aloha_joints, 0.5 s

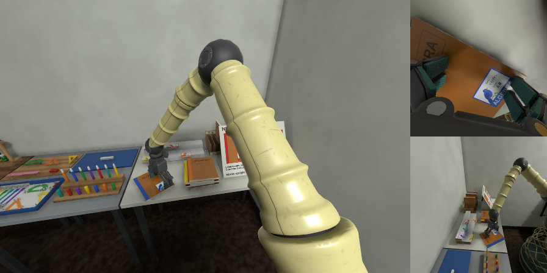R joints 131 8 19 99 -32 -39 100, 768 -121 11, 1 0 -100, -92 -39 0, 112. Torso joints 490. Base. Head -29 28. Camera 129 -44 607, 77 -43 -47, -48 -88 0
[2.290, 0.145, 0.339, 1.728, -0.567, -0.686, 1.747, 1.00, 0.490, 0.000, 0.000, 0.000, -0.505, 0.490]

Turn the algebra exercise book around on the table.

[2.250, 0.243, 0.454, 1.753, -0.772, -0.748, 1.231, 1.00, 0.489, 0.000, 0.000, 0.000, -0.505, 0.490]
